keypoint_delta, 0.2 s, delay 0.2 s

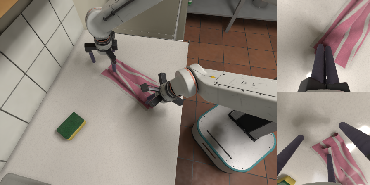R -177 581 513, -11 98 17, 42 -11 90, 112. L 23 603 299, -48 86 16, -12 -25 96, 9. Camera 621, -4 87 49, 100 4 0

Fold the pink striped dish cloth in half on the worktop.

R523484513520489529448512434 L500505499501503493499499509
